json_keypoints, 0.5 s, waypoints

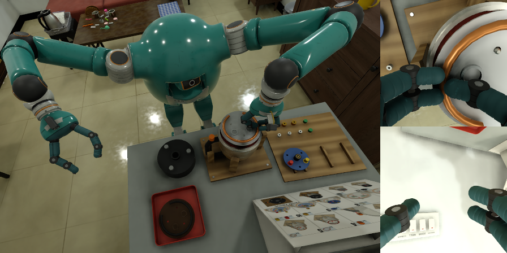R 479 -323 322, 75 39 -54, -46 89 0, 50, tips 0 -34 146, 12 33 147, -12 33 147. L 437 192 210, -2 -4 -100, -26 -96 5, 0, tips 0 9 129, 12 -7 131, -12 -7 131. Base. Camera 745 -34 784, -54 1 -84, 19 97 -11
{"right": {"points": [388.5, -369.7, 386.2, 494.5, -354.1, 321.8, 462.5, -292.0, 322.0], "thumb": [0.0, -33.7, 145.6], "index": [11.5, 33.4, 146.5], "middle": [-11.5, 33.1, 146.6]}, "left": {"points": [440.2, 197.1, 329.9, 434.6, 182.6, 210.5, 439.9, 201.9, 209.6], "thumb": [0.0, 9.1, 129.5], "index": [11.5, -7.2, 131.0], "middle": [-11.5, -6.9, 131.0]}, "base": [0.0, 0.0, 0.000]}

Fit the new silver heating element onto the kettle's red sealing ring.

{"right": {"points": [388.5, -369.5, 386.0, 494.5, -353.8, 321.7, 462.5, -292.0, 321.9], "thumb": [0.0, -33.8, 145.5], "index": [11.5, 33.3, 146.9], "middle": [-11.5, 32.7, 146.6]}, "left": {"points": [439.5, 196.9, 322.6, 433.9, 182.1, 203.3, 439.2, 201.4, 202.3], "thumb": [0.0, -12.8, 107.6], "index": [11.5, 9.9, 120.0], "middle": [-11.5, 10.2, 119.0]}}
